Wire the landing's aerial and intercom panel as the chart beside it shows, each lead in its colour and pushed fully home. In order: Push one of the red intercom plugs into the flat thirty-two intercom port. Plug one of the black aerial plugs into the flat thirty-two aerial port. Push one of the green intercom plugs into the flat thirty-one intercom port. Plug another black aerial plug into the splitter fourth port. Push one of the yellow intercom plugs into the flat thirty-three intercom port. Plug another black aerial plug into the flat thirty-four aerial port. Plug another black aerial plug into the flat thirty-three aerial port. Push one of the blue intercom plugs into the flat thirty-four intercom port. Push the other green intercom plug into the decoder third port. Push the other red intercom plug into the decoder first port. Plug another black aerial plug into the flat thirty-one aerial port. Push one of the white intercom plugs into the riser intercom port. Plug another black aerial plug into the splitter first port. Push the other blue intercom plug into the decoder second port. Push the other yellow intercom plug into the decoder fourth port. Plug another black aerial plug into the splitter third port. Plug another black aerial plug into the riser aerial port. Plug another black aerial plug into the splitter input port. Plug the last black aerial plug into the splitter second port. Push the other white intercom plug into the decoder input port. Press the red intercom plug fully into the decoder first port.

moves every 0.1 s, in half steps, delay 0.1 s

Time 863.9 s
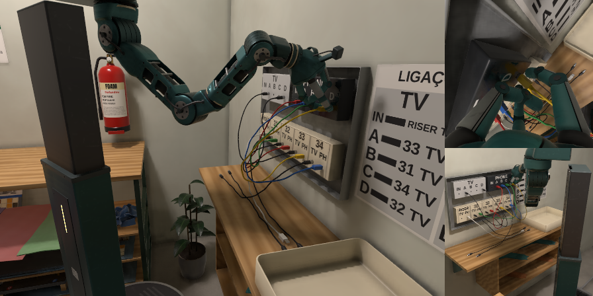C517 R571523428562578511425563480034t500530606i519511652m479512655e477530444

Rm504498498
Rm498501498
Rm491505499
Rm491505498
R499500498m495503499
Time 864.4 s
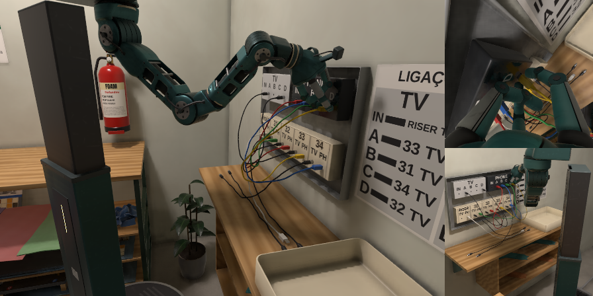C517 R572523428562578510425563480032t500530607i519511652m481511653e477530444

R497498500m496502499
hold
Rm500500501
Rm503499501
Rm505497502
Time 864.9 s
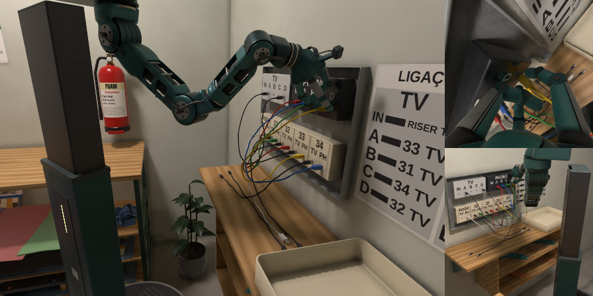C517 R571523427562578510425563480035t500530606i519511652m477513652e477530444

R494502499m506497501
R482506496m502499500
R472512493m499501499
R470514493
R475514494
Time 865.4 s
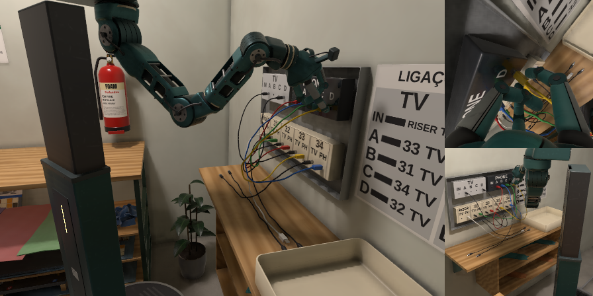C517 R567525427562578510425563480032t500530606i519511652m481511653e474534443

R488508497
hold
R501500502
hold
hold
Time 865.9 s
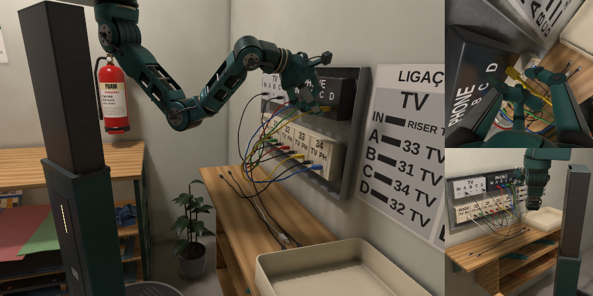C517 R565526426562578510425563480033t500530607i519511652m480512653e473535443

hold
hold
R501500502
hold
hold
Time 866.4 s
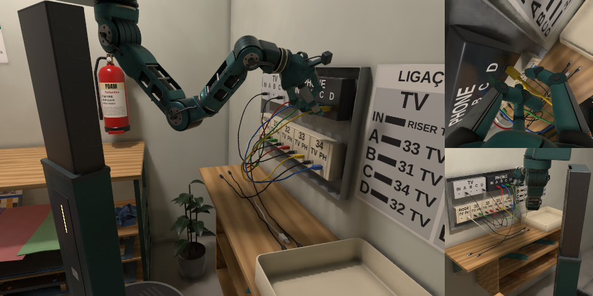C517 R565526426562578510425563480033t500530607i519511652m480512653e473535443

hold
Ri491495500m509495500
Ri482489490m518489490
Ri482489489m518489490
Ri482490488m518490488
Ri483490487m517490487
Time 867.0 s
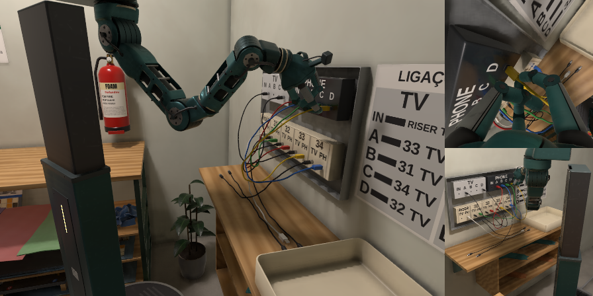C517 R565526426562578510425563480017t500530606i508505648m491505648e473535444

hold
hold
Rt500499498
hold
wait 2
R505502504
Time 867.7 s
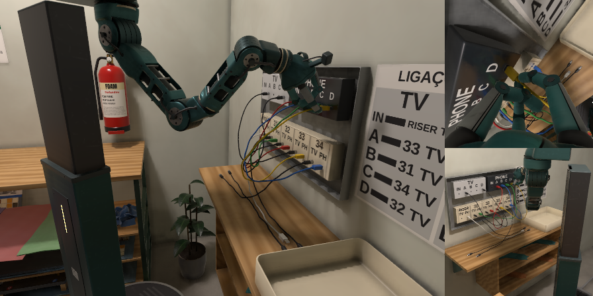C517 R565527426562578510425563480015t500529605i507504648m491505648e473535444

R513504508
R517504510
R522504509
R524504509
R524504509
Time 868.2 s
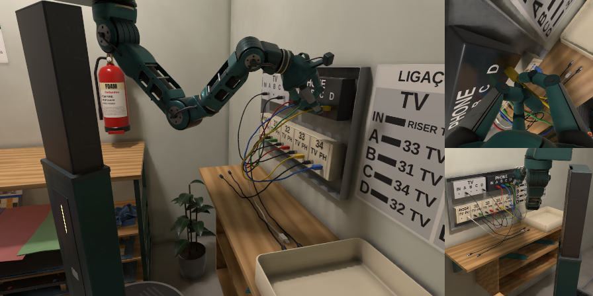C517 R567527427562578510425563480015t500529605i507504647m491505647e474534444

R522502509t500500499
R524502509
hold
Rt500500501
hold
Rt500501502
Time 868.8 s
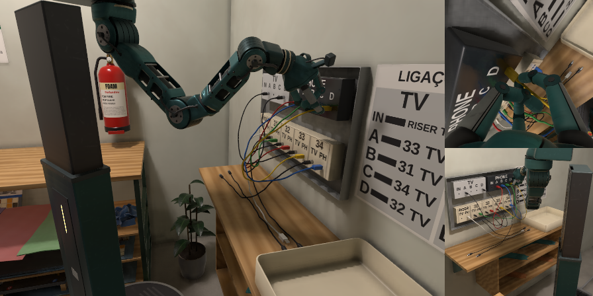C517 R567527427562578510424562480015t500529605i507504647m491505647e474534444

hold
hold
R516500508
R509498506
R505496504
R501494504
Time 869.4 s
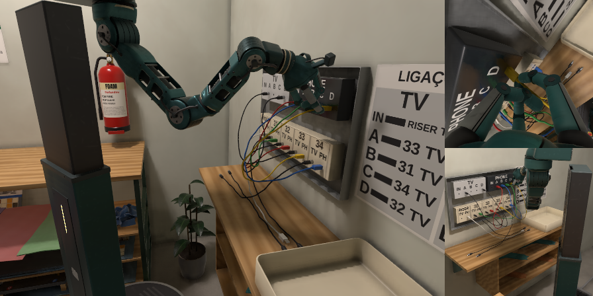C517 R567527427562578510425562480016t500530606i507504647m491505647e474534444

hold
hold
hold
Rt500500501i509505499m491505499
hold
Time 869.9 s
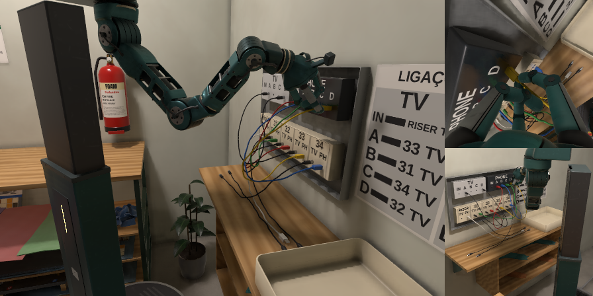C517 R567527427562578510425563480017t500530606i508505647m491505647e474534444

Ri509505499m491505499
Ri512507501m491505500
Rt500499498i505503504m497502503
Ri499500504m501499504
Ri495497503m504497503
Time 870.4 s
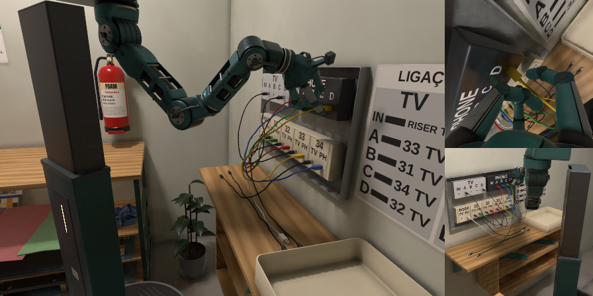C517 R567526427562578510425563480033t500529605i520512649m481511648e474534444

Ri497498503m502499503
Rm500500503
Rt500500501
hold
Rt500501501
R494500499
R474496495494498505500t500500501
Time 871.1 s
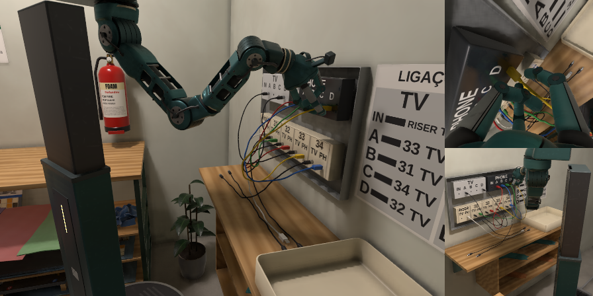C517 R567526427562578510425563480030t500529606i517510652m482510652e473534444

R446492491487498510500
R416490495485496514500
R399496508488492517500
R398506537492488516500
R406518568499486516500
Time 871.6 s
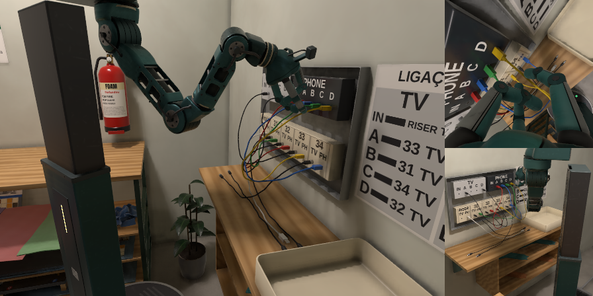C517 R548525427554584504420553471030t500529607i517510652m482510652e468539443

R416528585504482512500
R426536591506476508500
R432544593506472508500
R440550593505468506500
R447560592504464505500
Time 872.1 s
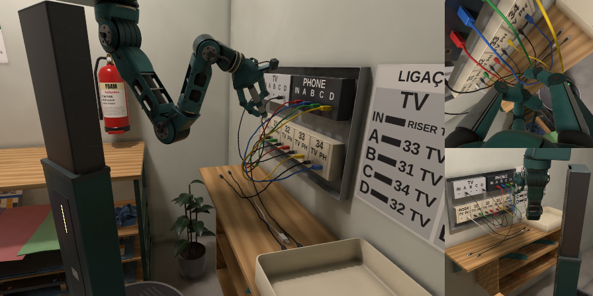C517 R528534450545588516423547457030t500529607i517510652m482510652e458550452

R451572592505462504500
R456578588504462502500
R460580583503462500500
R462582579500462497500
R464586575499462496500
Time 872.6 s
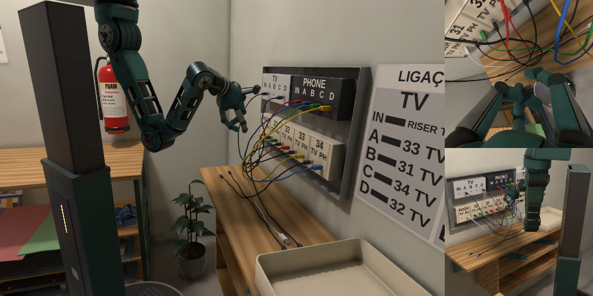C517 R515554473536588531441547434030t500529607i517510652m482510652e442560466

R464586572497460492500
R463586570496458488500
R460586570495454484500
R458584571493452480500
R462582573493452478500
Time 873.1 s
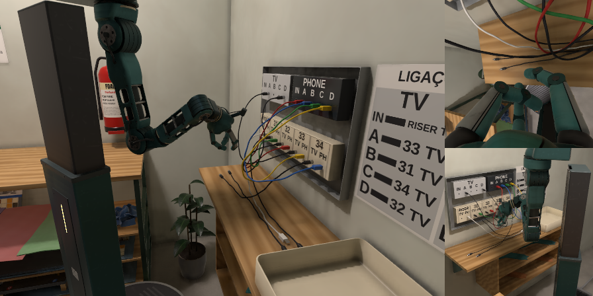C517 R505577493531586540476548416029t500529607i517510652m482510652e425564475

R472580576495450476500
R482584576500450480500
R490588573506454485500
R500584563515470504500
R509576548522486523500
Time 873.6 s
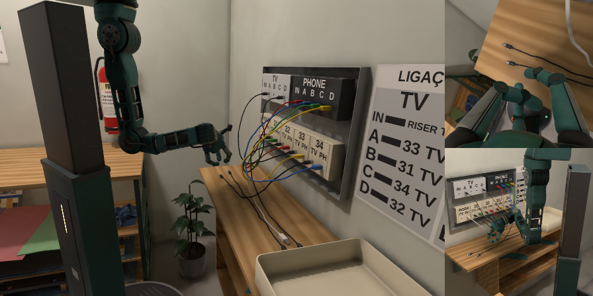C517 R499599513525581553521549415030t500529607i517510652m482510652e424564477

R513560530526500535500
R512544516523508538500
R509530508518510534500
R505520504512508526500
R501510502505504514500
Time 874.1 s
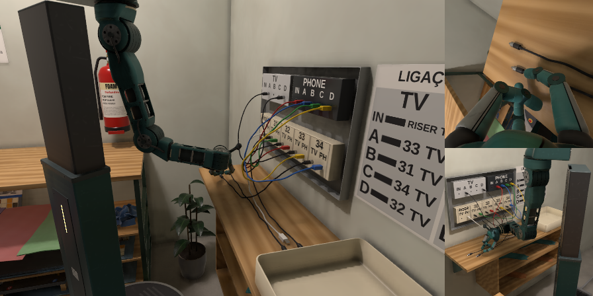C517 R501612520504573569502569427030t500529607i517510652m482510652e438562475

R498502501501502504500
R500500500
hold
hold
hold
hold
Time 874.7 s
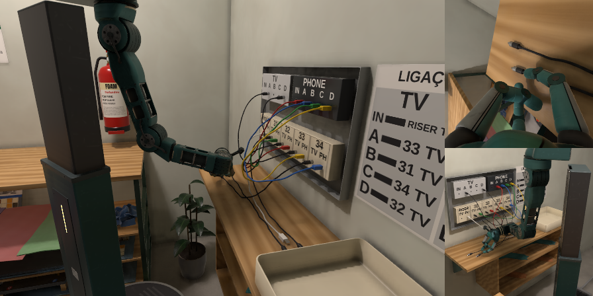C517 R502613520502572570498570428030t500529607i517510652m482510652e438561475

hold
hold
R500502500
hold
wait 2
R502504513500502500500
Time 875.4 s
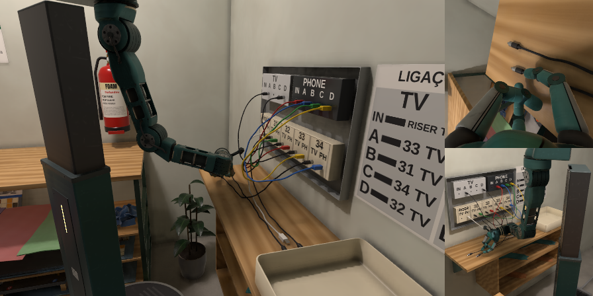C517 R502613520502572570498570428030t500529607i517510652m482510652e438561475

R505510524500504500500
R503520520498504501500
R503526510
R501528504500502500500
R501526502
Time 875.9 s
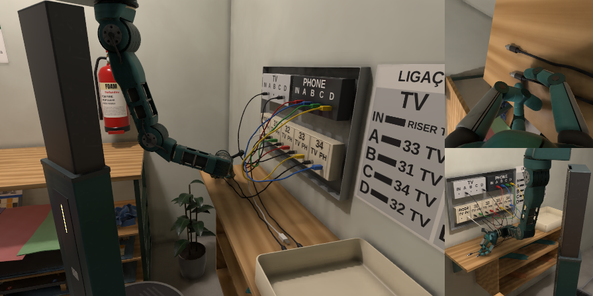C517 R503618524504572569496569428029t500529607i517510652m482510652e440561476

R499516498
Ri502501502m498501502
Ri505503503m495503503
R498510501i507504505m493504505
Ri492496501m508495501
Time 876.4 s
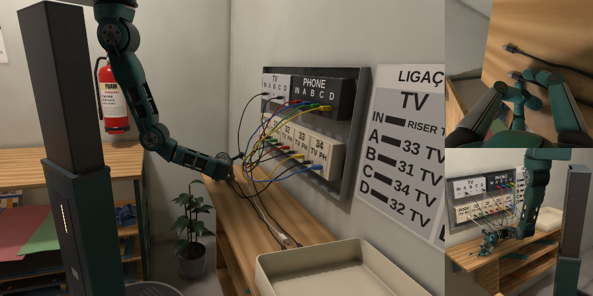C517 R503619523504572570496570429025t500529607i515508652m486508652e441561476

Ri485492494m515492494
hold
Ri494497496m506497496
Ri497499499m505498498
Ri498499499m504498498
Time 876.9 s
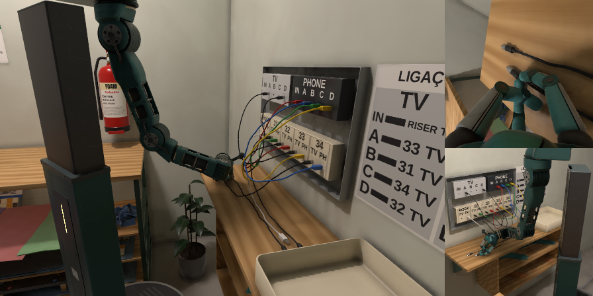C517 R503620523504572569496569428016t500529607i509505651m492505651e441561476

Rt500500498
hold
Rt500500498m507496497
Rm508496496
Rt500500501m509495495
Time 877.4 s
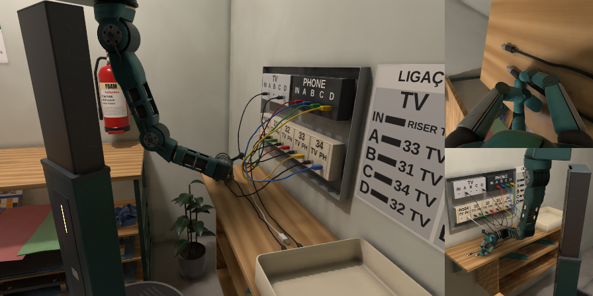C517 R503619523504572569496570428016t500529604i509505651m492505651e441561476

Rm510494495
Rt500500502m511494495
Rm512493494
R498500501
R500492500
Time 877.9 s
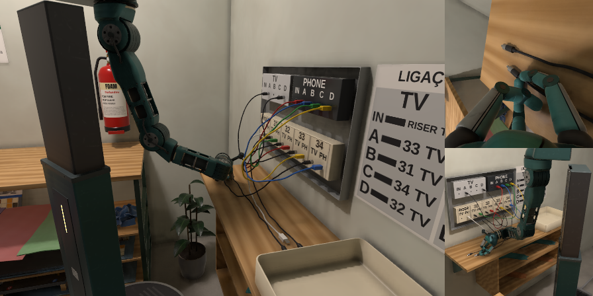C517 R502619523504572569496569428016t500529607i510506651m493504651e440561476

R500480500t500500498
R500470500i492495496m509496496
R500462500i489493494m509496496
R500460500i487492493m509496495
R498472501i486491493m510497495
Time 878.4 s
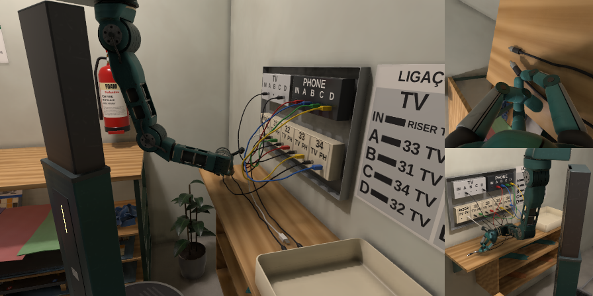C517 R503612523504572569496569428014t500529605i511506652m496502651e437562476

Rt500500501i486490492m510497495
hold
R502500499
hold
hold
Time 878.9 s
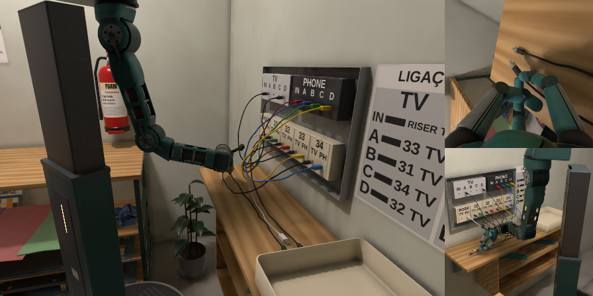C517 R503610523504572569496569428012t500529606i508505651m495503652e437562476

hold
R498518501
R498536501
R498542501
R501536502
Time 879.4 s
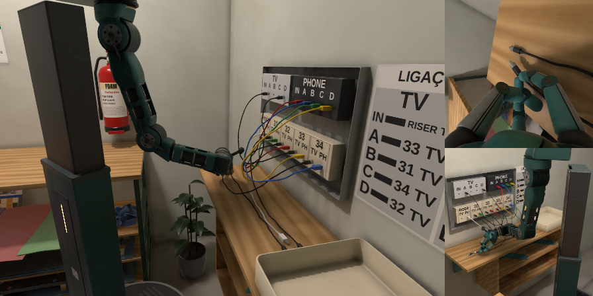C517 R502616524504572569496569428013t500529606i508505651m495503652e439561476

R501520502
R500506500
hold
hold
hold
Rt500500499i509505499m490506501
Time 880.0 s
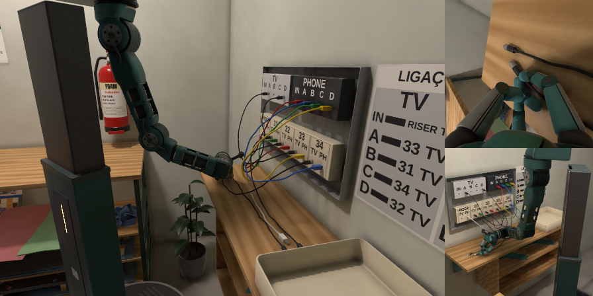C517 R502619524504572569496569428012t500529606i508505651m495503652e440561476

Rm491505500
Ri509505499m491505500
Ri509505501m489506501
Ri504502502m494504501
Rt500500501i501500502m497502501
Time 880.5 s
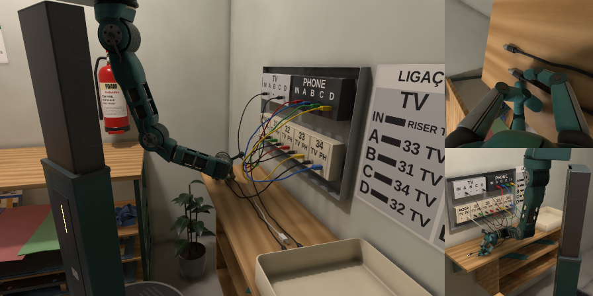C517 R502618524504572569496569428030t500529605i519511651m484509652e440561476

Rt500500502m498501501
Ri497499502
Ri497498502m498501502
hold
hold
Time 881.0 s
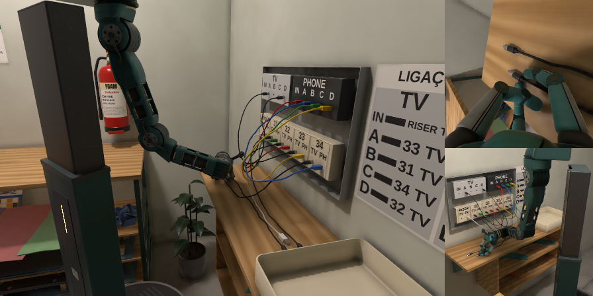C517 R502618524504572569496569428028t500529607i515509653m483510653e440561476

Ri501501500m497502502
Ri503502499m496502501
R500492500i504503498
R500480500i502501499m495503500
R500470500m499501500
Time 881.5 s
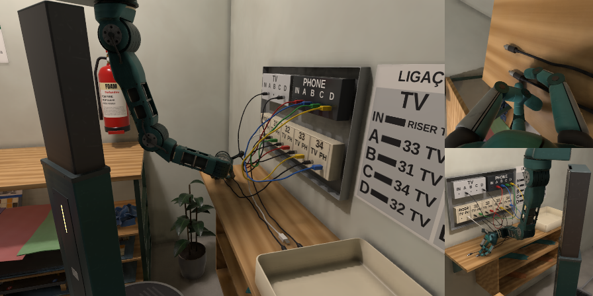C517 R502616524504572569496569428032t500529607i518510652m480511654e439561476

R499470498m502499499
R499480498
hold
R501500502i499500500
hold
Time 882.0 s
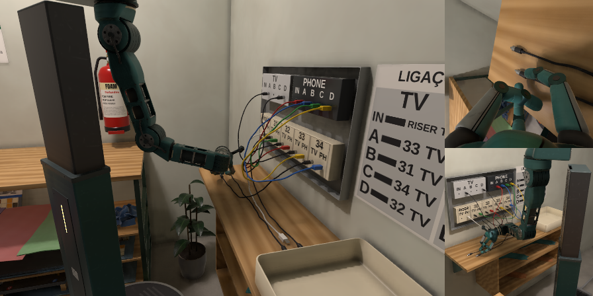C517 R502612523504572569496569428030t500529607i518510652m482510653e437562476

hold
hold
R498516501502494499500
R496532505502488499500
R499536506500490500500
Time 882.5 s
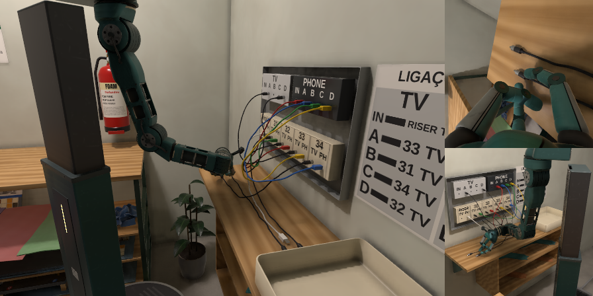C517 R502616524501571570499570429030t500529607i517510652m482510653e440561476

R501534504
R501522502
Ri501501501
Ri503502503m496502503
R498510501i505503504m493504504
